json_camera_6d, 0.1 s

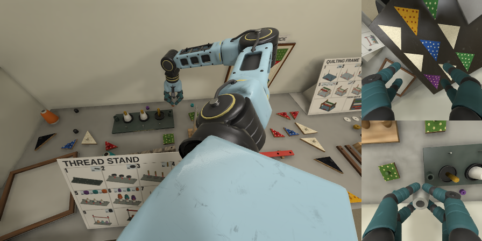R -36 -106 737, 0 59 81, -100 6 -3, 3, tips 20 -10 130, 19 9 130, -19 12 130, -19 -11 130. L -483 346 138, 0 61 79, -55 66 -51, 80, tips 18 48 131, 19 -48 131, -19 -49 131, -19 48 131. Base. Head -64 52. Camera 635, 0 -61 -79
{"right": {"position": [-0.036, -0.106, 0.737], "rotation": [0.065, 0.807, -0.586, -0.998, 0.056, -0.034], "gripper": 0.003, "thumb": [0.020, -0.010, 0.130], "index": [0.019, 0.009, 0.130], "middle": [-0.019, 0.012, 0.130], "ring": [-0.019, -0.011, 0.130]}, "left": {"position": [-0.483, 0.346, 0.138], "rotation": [0.833, 0.440, -0.337, -0.554, 0.658, -0.510], "gripper": 0.080, "thumb": [0.018, 0.048, 0.131], "index": [0.019, -0.048, 0.131], "middle": [-0.019, -0.049, 0.131], "ring": [-0.019, 0.048, 0.131]}, "base": [0.000, 0.000, 0.000], "head": [-1.111, 0.910]}

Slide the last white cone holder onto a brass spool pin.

{"right": {"position": [-0.088, -0.094, 0.728], "rotation": [0.065, 0.803, -0.592, -0.998, 0.051, -0.041], "gripper": 0.000, "thumb": [0.019, -0.002, 0.127], "index": [0.019, -0.004, 0.124], "middle": [-0.019, -0.002, 0.124], "ring": [-0.019, 0.002, 0.124]}, "left": {"position": [-0.483, 0.346, 0.138], "rotation": [0.833, 0.439, -0.337, -0.554, 0.658, -0.510], "gripper": 0.081, "thumb": [0.018, 0.048, 0.131], "index": [0.019, -0.048, 0.131], "middle": [-0.019, -0.048, 0.131], "ring": [-0.019, 0.048, 0.131]}, "base": [0.000, 0.000, 0.000], "head": [-1.111, 0.910]}
